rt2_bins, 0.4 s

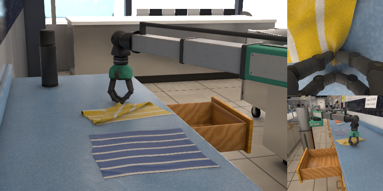R 453 -836 753, 0 0 -100, 93 -36 0, 0, tips 18 -8 144, 18 7 143, -18 5 142, -18 -5 142. Camera 765 644 1184, -26 -93 -26, -96 26 1

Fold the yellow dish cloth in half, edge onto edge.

0 126 129 133 112 87 130 255 128 129 128 128 127 128 128 127 127 128 129 127
